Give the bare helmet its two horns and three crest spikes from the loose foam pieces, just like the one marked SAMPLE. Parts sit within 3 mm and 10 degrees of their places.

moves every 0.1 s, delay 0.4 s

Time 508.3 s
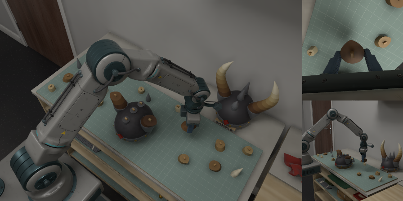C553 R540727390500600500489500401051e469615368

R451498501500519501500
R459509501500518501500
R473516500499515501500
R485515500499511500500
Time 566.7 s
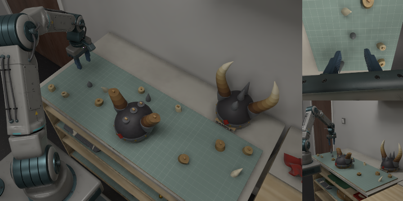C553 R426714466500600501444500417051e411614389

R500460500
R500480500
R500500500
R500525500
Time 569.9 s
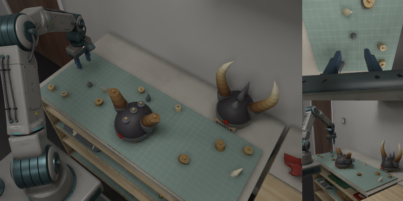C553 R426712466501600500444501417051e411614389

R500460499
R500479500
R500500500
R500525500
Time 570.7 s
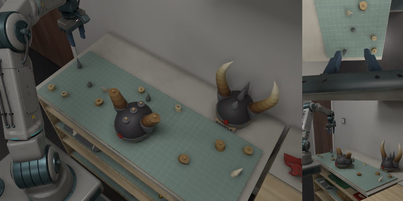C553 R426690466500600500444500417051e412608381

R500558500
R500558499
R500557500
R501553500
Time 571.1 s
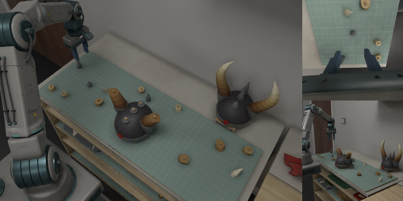C553 R426716466500600500444500417051e412614389

R500546500500500500500
R500535499
R500524500
R500512500
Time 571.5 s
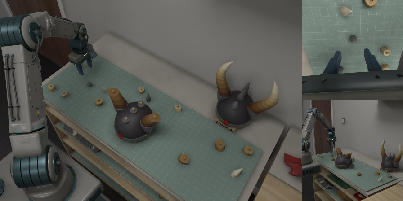C553 R426737466500600500444500417051e412623398

hold
hold
hold
hold
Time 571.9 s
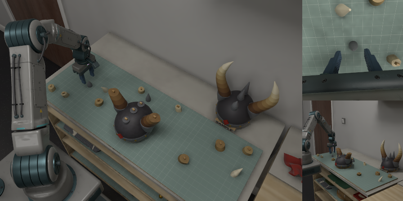C553 R426748466500600500444500417051e412629403

R500488500
R500474499
R500459499
R500450499
R500444501
R500442500
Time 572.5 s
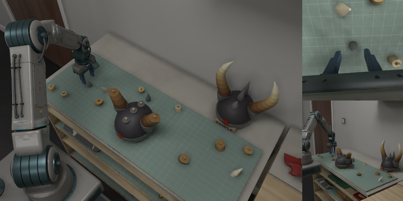C553 R426743466500600500444500417051e412626400

R500442500
R500442500
R500442500
R500443500
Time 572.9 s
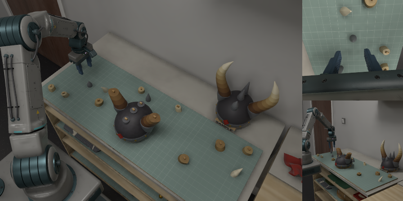C553 R426724466500600500444500417051e411616391

R500450500
R500460500
hold
R500501500
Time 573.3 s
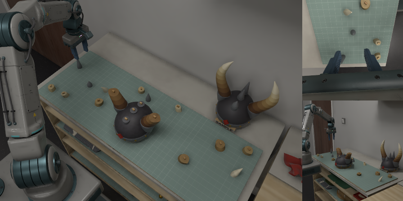C553 R426699466500600500444500417051e412609383

R500525500
R500542500
R500553500
R500558500
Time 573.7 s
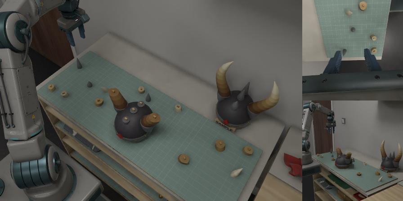C553 R426686465500600500444500417051e412607381

R501559500
R501558500
R500558500
R500557500
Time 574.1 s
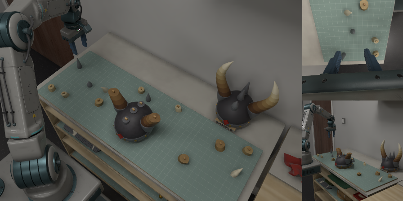C553 R426704466500600500444500417051e412612387

R501552500
R500545499
R500535499
R500525500
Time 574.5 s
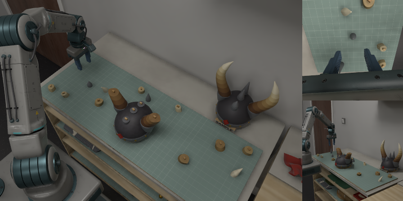C553 R426729466500600500444500417051e411621396

R500512500
R500504500
hold
hold
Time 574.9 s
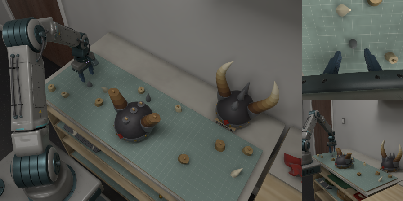C553 R426746465500600500444500417051e412629402

R500487500
R500473500
R500458499
R500451499
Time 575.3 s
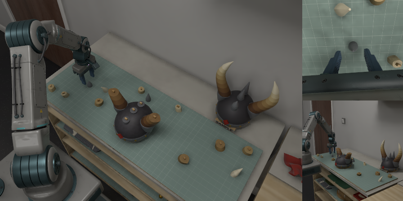C553 R426748466500600500444500417051e412629403

R500444500
R500442500
R500441500
R500442500
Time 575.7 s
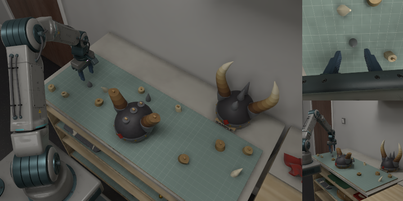C553 R426736465500600500444500417051e411621396

R499442500
R500444500
R500450500
R500459500
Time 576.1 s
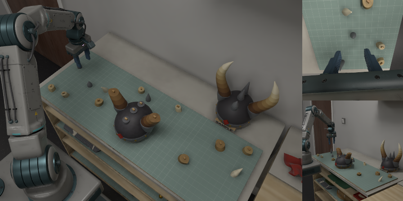C553 R426712466500600500444500417051e411612387

R500479500
R500500500
R500525500
R500542500
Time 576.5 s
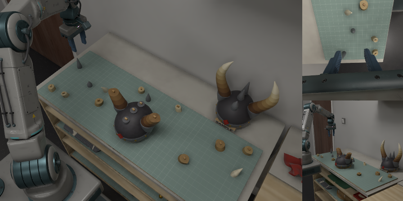C553 R426689466500600500444500417051e412607381

R501553500
R501557500
R501558500
R500558500
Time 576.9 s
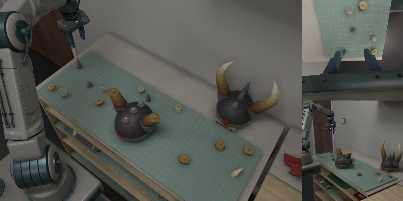C553 R426692465500600500444500417051e412609383

R500558500
R500557500
R501553500
R500546500
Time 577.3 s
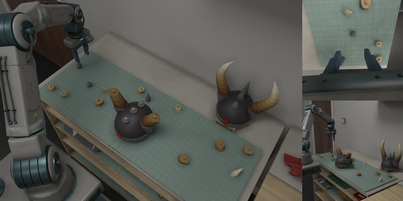C553 R426719466500600500444500417051e411616391

R500535500
R500524500500500499500
R500512500
R500504500
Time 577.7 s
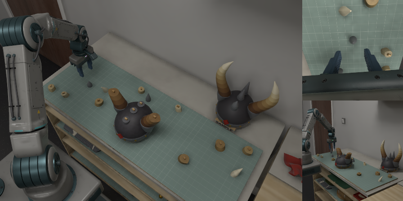C553 R426739466500600500444500417051e412626400

hold
hold
R500511498
R500522496500500500488
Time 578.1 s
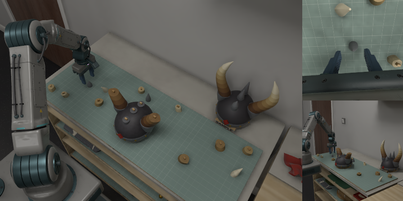C553 R426748466501600500444500417051e411629403

R501523496
R500515499501500501493
R500509500
R501505500500500500500
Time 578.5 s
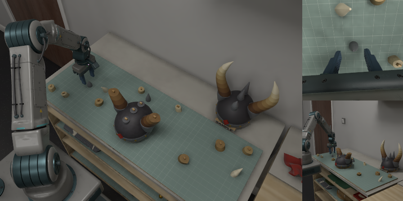C553 R426751465501600500444500417051e411631404

hold
R500500500
hold
R500500500500500500481
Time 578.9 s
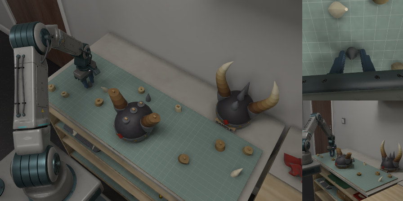C553 R426757465500600500444500417033e412634406

hold
hold
hold
hold
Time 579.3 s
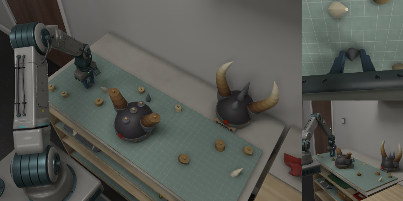C553 R426757465500600500444500417025e412634406

hold
R502491498
R503481495
R507470490497498499500
R511466483493497499500
R515462478488495498500
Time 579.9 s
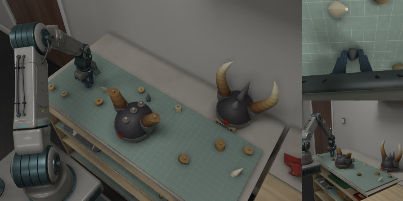C553 R426756464500600500444500417025e412633405

R518461473484493498500
R519461471483492498500
R520462470482492498500
R521462469482492498500
